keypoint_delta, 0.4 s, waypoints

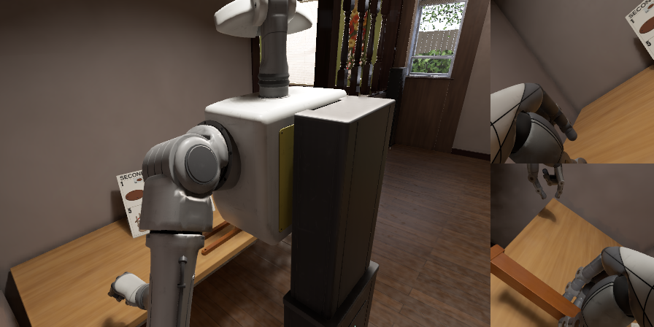R -283 690 978, 0 100 1, -79 0 -61, 14, tips 16 35 134, 26 65 135, 6 65 135, -11 65 132. L -409 709 658, -51 82 28, 72 58 -39, 13, tips 15 -30 134, 17 -72 135, 7 -47 80, -11 -43 71. Base. Camera 1411, -2 39 92, 100 4 0

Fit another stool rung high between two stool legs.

R631436572491501486509501510t503528489i497484494m500491496r500495498 L500500501501500499501500499t500500500i500500500m500500500r500500499 B500500500
